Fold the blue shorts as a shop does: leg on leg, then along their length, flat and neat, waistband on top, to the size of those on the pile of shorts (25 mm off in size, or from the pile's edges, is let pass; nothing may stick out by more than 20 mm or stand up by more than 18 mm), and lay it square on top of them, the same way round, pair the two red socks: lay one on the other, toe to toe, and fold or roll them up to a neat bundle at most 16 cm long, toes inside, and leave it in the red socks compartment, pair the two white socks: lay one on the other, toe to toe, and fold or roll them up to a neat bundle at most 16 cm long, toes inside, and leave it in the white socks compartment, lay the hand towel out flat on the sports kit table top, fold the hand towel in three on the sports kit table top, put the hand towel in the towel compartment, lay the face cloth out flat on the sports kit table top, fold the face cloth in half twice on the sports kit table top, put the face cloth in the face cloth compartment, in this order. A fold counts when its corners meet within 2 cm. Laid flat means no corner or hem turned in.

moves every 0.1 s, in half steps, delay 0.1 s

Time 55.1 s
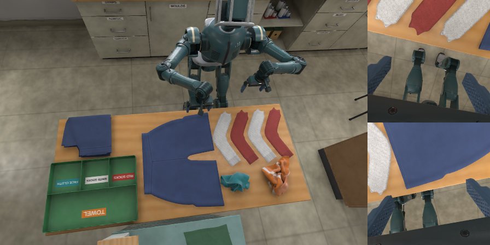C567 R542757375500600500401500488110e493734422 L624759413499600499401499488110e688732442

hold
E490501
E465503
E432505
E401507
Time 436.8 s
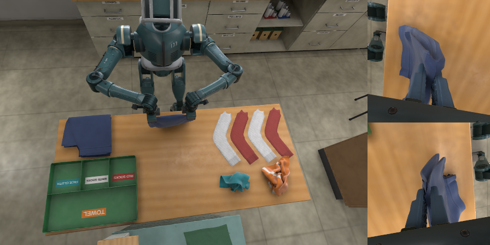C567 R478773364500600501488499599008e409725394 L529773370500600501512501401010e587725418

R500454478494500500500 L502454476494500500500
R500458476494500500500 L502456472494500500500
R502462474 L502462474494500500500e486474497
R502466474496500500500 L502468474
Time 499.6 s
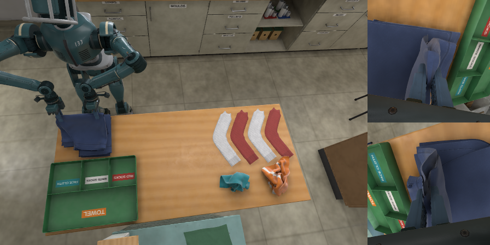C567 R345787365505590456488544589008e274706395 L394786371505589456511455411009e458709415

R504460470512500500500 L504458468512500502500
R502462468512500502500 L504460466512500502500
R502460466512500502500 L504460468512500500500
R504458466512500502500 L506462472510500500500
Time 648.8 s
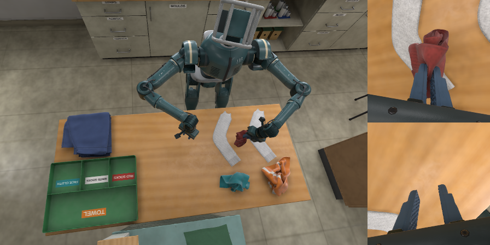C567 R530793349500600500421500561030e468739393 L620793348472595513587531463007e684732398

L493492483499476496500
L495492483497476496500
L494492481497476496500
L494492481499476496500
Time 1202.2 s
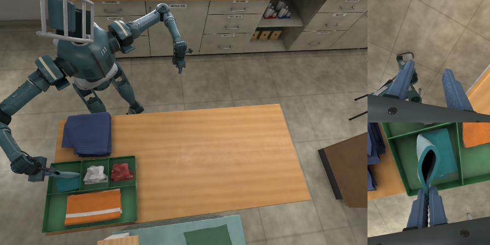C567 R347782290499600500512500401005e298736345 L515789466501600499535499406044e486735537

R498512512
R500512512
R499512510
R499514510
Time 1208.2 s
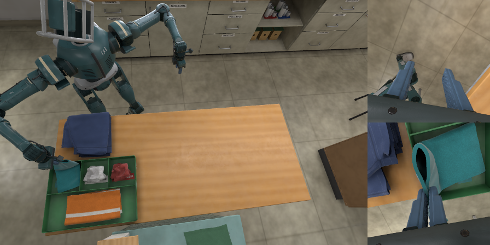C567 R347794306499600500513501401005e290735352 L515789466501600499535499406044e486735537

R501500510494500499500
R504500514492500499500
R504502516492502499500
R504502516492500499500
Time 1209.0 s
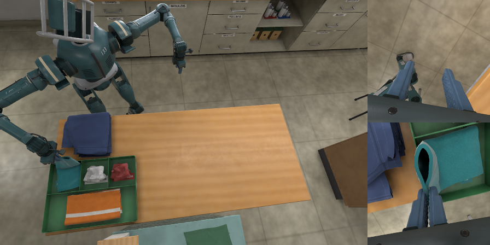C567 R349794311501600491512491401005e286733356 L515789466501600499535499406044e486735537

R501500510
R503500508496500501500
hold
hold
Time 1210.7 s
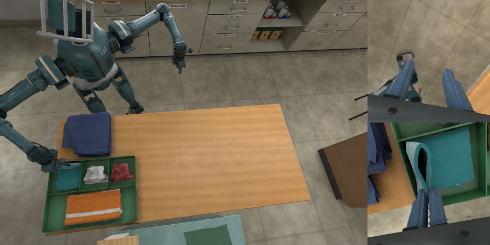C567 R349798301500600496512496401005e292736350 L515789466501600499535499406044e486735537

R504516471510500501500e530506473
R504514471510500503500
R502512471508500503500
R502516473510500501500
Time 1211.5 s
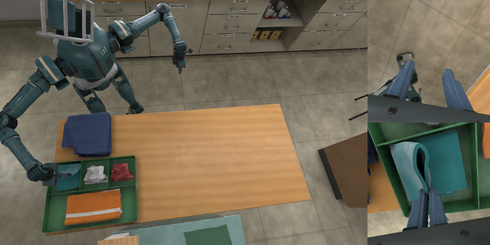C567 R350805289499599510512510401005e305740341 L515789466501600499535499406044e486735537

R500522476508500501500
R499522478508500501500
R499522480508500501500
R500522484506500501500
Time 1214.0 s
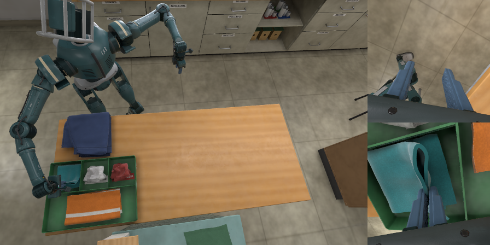C567 R352817280497597524511524404005e325748334 L515789466501600499535499406044e486735537

R504510499
R504510499504500499500
R502510500
R502510498
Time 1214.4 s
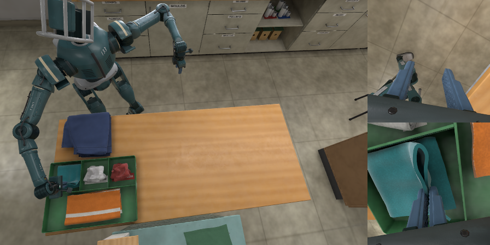C567 R353820279497597525511525404005e328749333 L515789466501600499535499406044e486735537

R502510498
R502510498502500502500
R500510498
R500508498
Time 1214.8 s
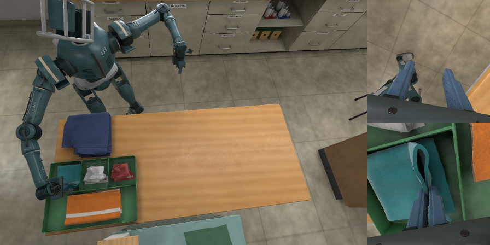C567 R353822279497597526511526404005e330750333 L515789466501600499535499406044e486735537

hold
hold
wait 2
R500502498
R499504496
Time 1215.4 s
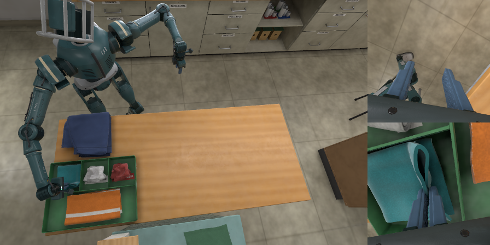C567 R353823279497596526511526404005e332751333 L515789466501600499535499406044e486735537

R501506496500498500500
R501506496
hold
hold
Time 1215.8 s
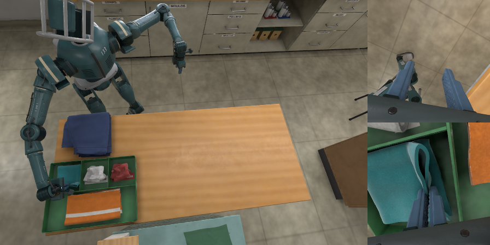C567 R353824278496596526512526404005e334751333 L515789466501600499535499406044e486735537

hold
hold
R500500500500500498531
R500500500496500499500
R500500498492502499500
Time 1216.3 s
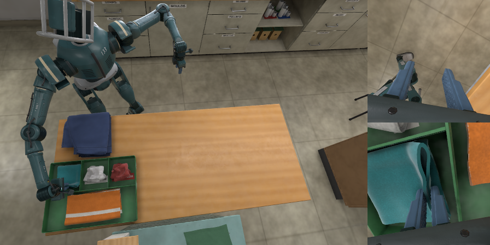C567 R353824278497597525512526404013e334751333 L515789466501600499535499406044e486735537

R502498498488502498500
R502498498488500498500
R500498498488500498500
R500496498486500498500
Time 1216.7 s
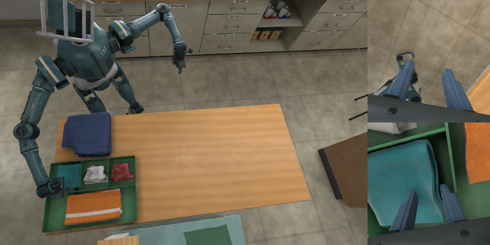C567 R353824277498598518512518402036e326750334 L515789466501600499535499406044e486735537

R500494500486500498500
R500496500488500498500
R498498500492500499500
R498498500494500499500
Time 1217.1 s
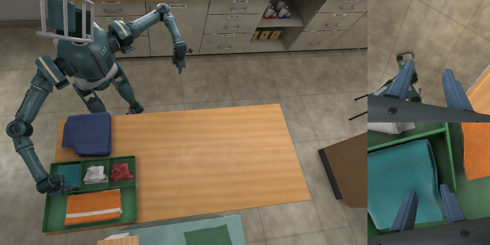C567 R353823277499600507512507401036e319748336 L515789466501600499535499406044e486735537

hold
hold
hold
R500490500
R500480500
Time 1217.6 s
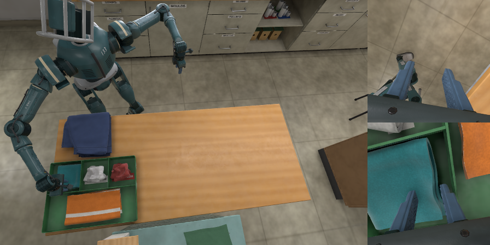C567 R353823277500600505512505401036e317748336 L515789466501600499535499406044e486735537

R498474500498500500500
R498474500
R494476503498500500500
R492480503498500500500
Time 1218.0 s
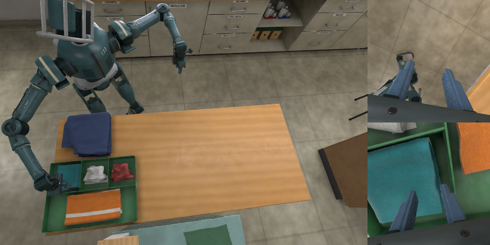C567 R353818277499600505512505401036e315746337 L515789466501600499535499406044e486735537

R484484502496500501500
R474486500
R470490500496500499500
R468492503
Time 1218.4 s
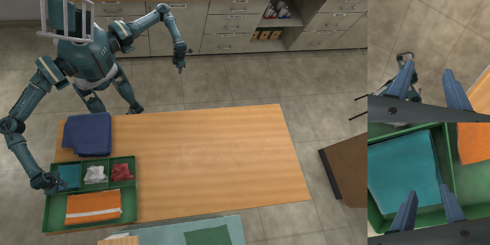C567 R349814278499600502512502401036e311744338 L515789466501600499535499406044e486735537

R468494503
R470496502
R472498502
R476498501
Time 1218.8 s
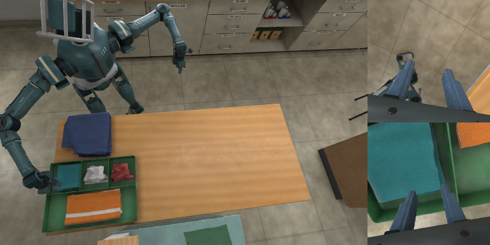C567 R343813278500600501512501401036e306743341 L515789466501600499535499406044e486735537

R480498501
R484500502
hold
hold
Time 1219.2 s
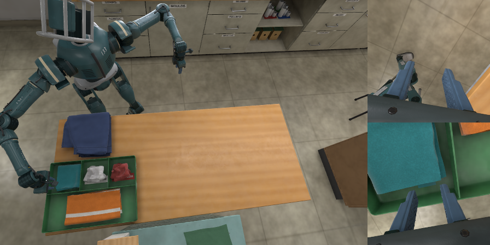C567 R339812278500600501512501401036e303742342 L515789466501600499535499406044e486735537

hold
R487500506500500500540
R474502514498500500540
R465502523498500500540
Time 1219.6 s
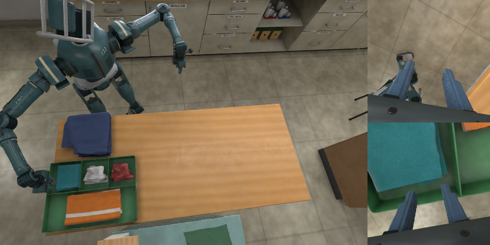C567 R336813279500600501512501401043e302742343 L515789466501600499535499406044e486735537

R464500530500500500533
R467500535
R471500539
R476500542
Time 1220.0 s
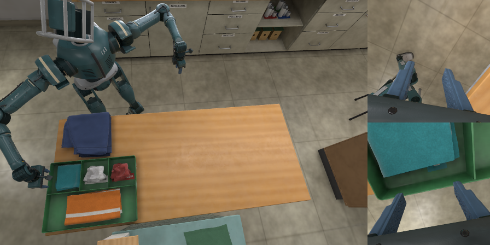C567 R329813286500600500512500401079e295739348 L515789466501600499535499406044e486735537

R482498541
R487496536
R492496527
R496498513
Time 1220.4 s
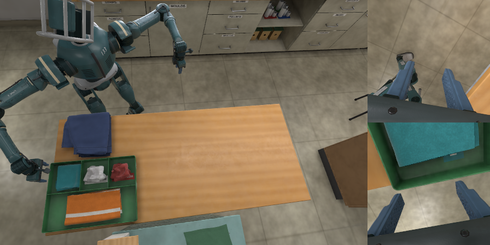C567 R326812294500600500512500401080e288735354 L515789466501600499535499406044e486735537

hold
hold
R511500492498500500460
R522500483498500500460
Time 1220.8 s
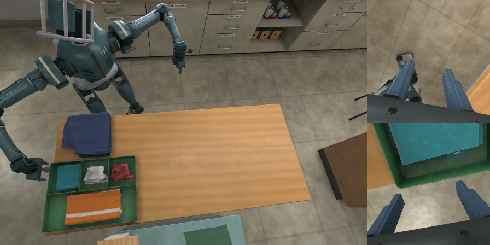C567 R325812295500600500512500401080e287735355 L515789466501600499535499406044e486735537

R530500473498500500460
R536502470498500500460
R540500472
R540498472498500500500
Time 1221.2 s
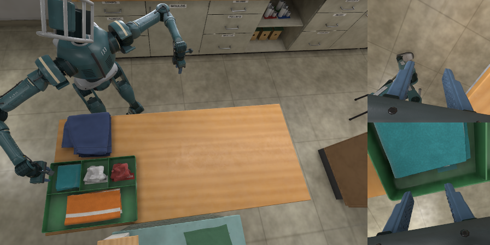C567 R332812290499600499512499401044e291737351 L515789466501600499535499406044e486735537

R540498470
R540500468498500498500e536510472
R542500468496500499500e537506474
R542502470494500499500e535506477
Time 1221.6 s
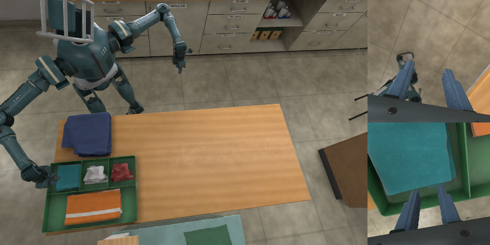C567 R340812284500600498512498401027e299740345 L515789466501600499535499406044e486735537

R544508471
R542514472496500501500
R531518479496500501500
R518522487
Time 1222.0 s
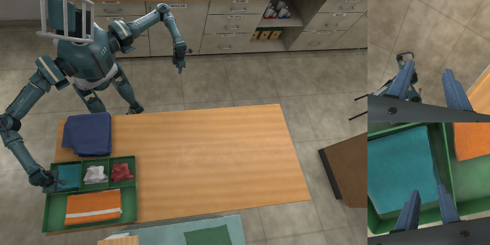C567 R350814277500600495512495401027e307743340 L515789466501600499535499406044e486735537

R507524493
R504524497
R500516500
hold
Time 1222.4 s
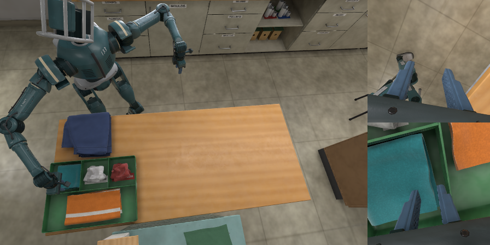C567 R351819276500600494512494401027e310745338 L515789466501600499535499406044e486735537

hold
R502500500
R502502500
R502506498
R500510498498500498500
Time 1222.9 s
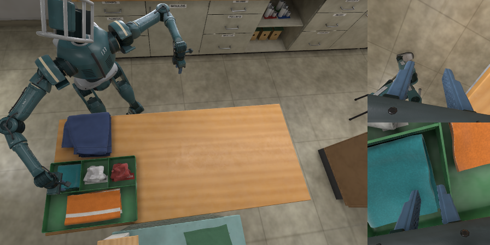C567 R352819276500600494512494401027e311745338 L515789466501600499535499406044e486735537

R502512498
R500510498
R500510498
R500508500
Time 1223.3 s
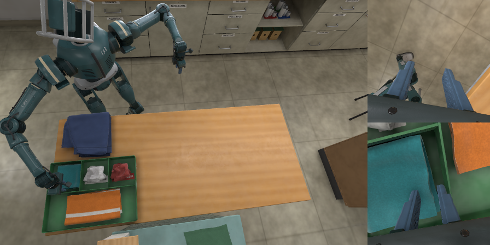C567 R352822275501600493512493401027e311746338 L515789466501600499535499406044e486735537

R500506500
hold
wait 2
R500502500
R500506500
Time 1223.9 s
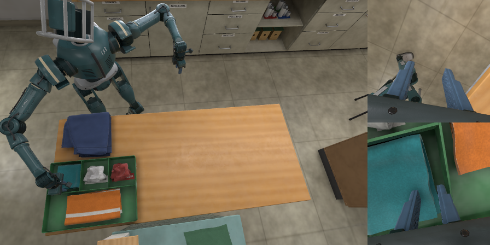C567 R352823275501600493512493401027e311746338 L515789466501600499535499406044e486735537

R498508498
R498506498
R500506498
R500506498502498500500
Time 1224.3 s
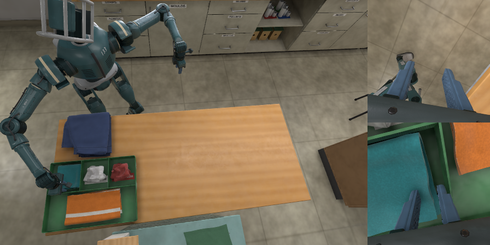C567 R351824275501600493512493401027e312747338 L515789466501600499535499406044e486735537

R498506500
hold
R500502500
hold
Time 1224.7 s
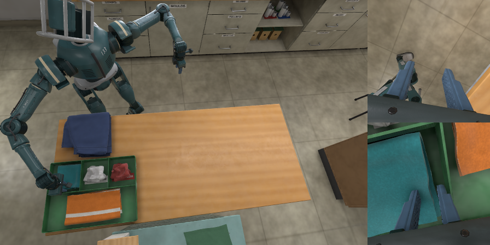C567 R351825275501600494513494401027e312747338 L515789466501600499535499406044e486735537

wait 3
R500502500
hold
R500504500
hold
R500504500
hold
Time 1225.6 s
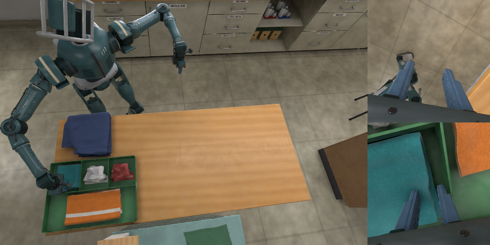C567 R351825275501600494513494401027e313747338 L515789466501600499535499406044e486735537

hold
R500504500
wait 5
R500504498
hold
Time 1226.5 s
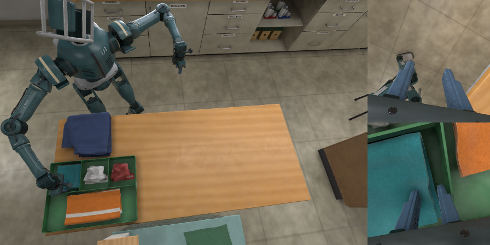C567 R351826275501600494513494401027e313748338 L515789466501600499535499406044e486735537

hold
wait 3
R500504500502502502500
R500506502506502501500
R500506502510500503500
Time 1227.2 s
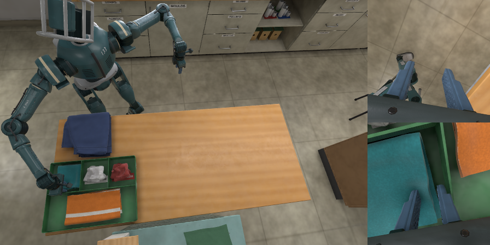C567 R351826275500600494512494401027e313748338 L515789467501600499535499406044e486735537

R498506502514500502500
R499506504514500502500
R499506504514500502500
R499506504514500502500
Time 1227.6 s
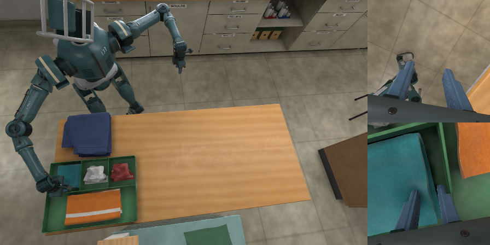C567 R351827275499600503512504401027e318749336 L515789466501600499535499406044e486735537

R499506504514500502500
R499506504512500502500
R500506502508500503500
R500504502504500501500
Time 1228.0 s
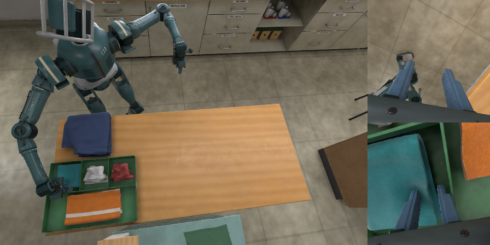C567 R351827276498599513512513402027e324751334 L515789466501600499535499406044e486735537

hold
hold
hold
R500504500500500500490
R498502500500500500490
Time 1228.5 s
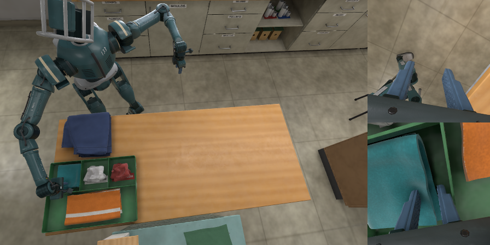C567 R351827276498599515512515402027e326751334 L515789466501600499535499406044e486735537

R500502500500500500490
R500502500
hold
R500502500
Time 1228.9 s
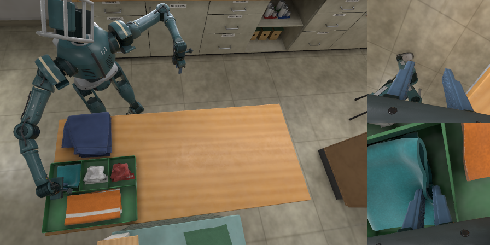C567 R351827276498599516512516402013e326751334 L515789467501600499535499406044e486735537

R500504500500498502500
R500504500
R500504500500500500500
R500502500500500500505
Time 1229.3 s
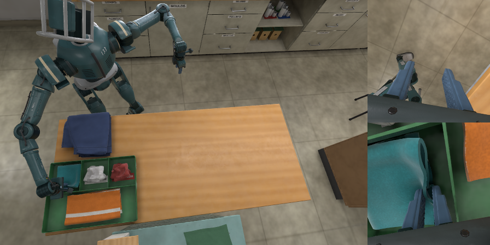C567 R351827276497599516512516402013e326751334 L515789467501600499535499406044e486735537

R500500500
hold
R500502500500500500497
hold
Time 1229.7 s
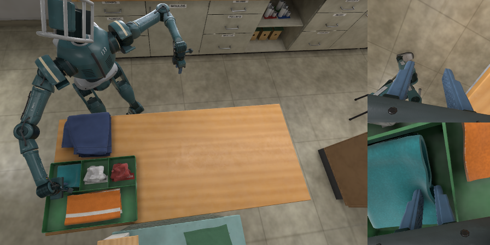C567 R351826276497599516512516402018e326751334 L515789466501600499535499406044e486735537

R500500500
hold
hold
hold
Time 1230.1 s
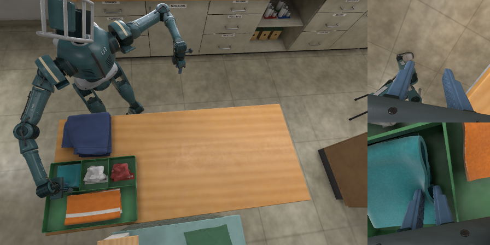C567 R351826276497599516512516402015e326751334 L515789466501600499535499406044e486735537

R500502500500500500513
R500504500
R500506500502502498500
R500504500503502495500
R500502500503500495500
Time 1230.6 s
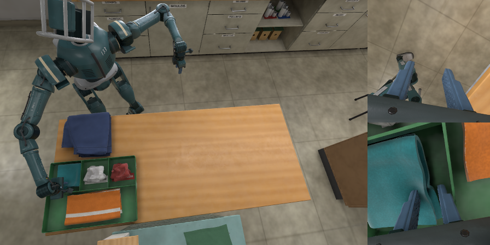C567 R351827276498599516512516402028e326751334 L515789466501600499535499406044e486735537

R500502500503500495500
R500502500503502495500
R500502500503502495500
hold
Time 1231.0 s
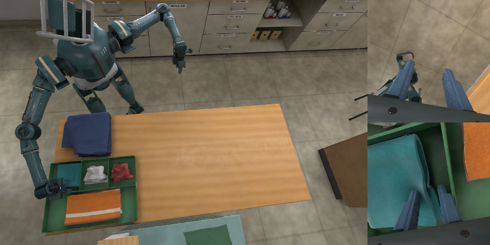C567 R351827276501598519512519402028e328752334 L515789466501600499535499406044e486735537

hold
R500502502500500498500
R501502504499500496500
R498502502501500494500
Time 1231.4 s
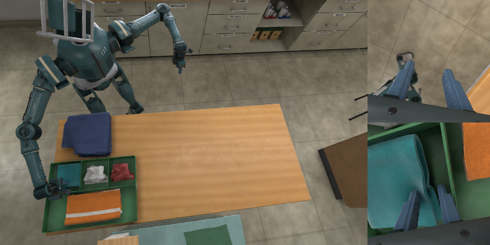C567 R351827277503598520512519403028e328752334 L515789466501600499535499406044e486735537

R498504502
R500504502500500498500
hold
hold
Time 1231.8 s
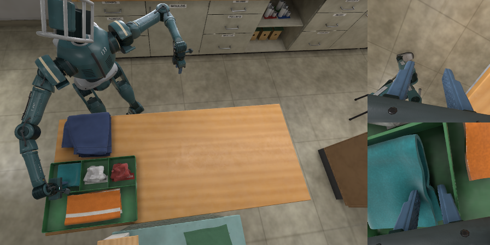C567 R351827277506598520512519403028e326752334 L515789466501600499535499406044e486735537

hold
R500502500500500500490
R500502500500500500488
hold
hold
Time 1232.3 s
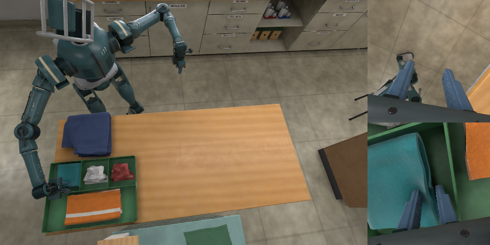C567 R351827277506598520512519403018e326752334 L515789467501600499535499406044e486735537

R500504500500500500497
hold
hold
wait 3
R500504498500500500504
